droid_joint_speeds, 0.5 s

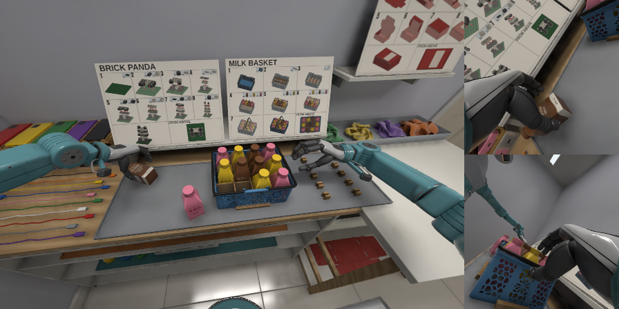R joints 42 58 -38 67 161 -82 -92, 483 -302 135, 5 84 -55, 24 52 82, 44, tips 15 17 124, 21 76 126, 4 76 125. L joints 92 56 -95 94 76 -37 14, 599 251 87, 8 -5 -100, -86 50 -9, 71, tips 15 -4 124, 21 -90 126, 4 -90 125. Torso joints 257. Camera 169 -14 516, 71 -13 -69, -18 -98 0

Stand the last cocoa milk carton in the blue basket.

[0.00, 0.00, 0.00, 0.00, 0.00, 0.00, 0.00, 0.54, 0.000, 0.000, 0.000, 0.000, 0.000, 0.000, 0.000, 0.000, 0.000, -0.07, -0.03, -0.01, -0.04, -0.04, 0.06, 0.01, 0.26, 0.000, 0.000, 0.000, 0.000, 0.000, 0.000, 0.000, 0.000, 0.000, 0.000]
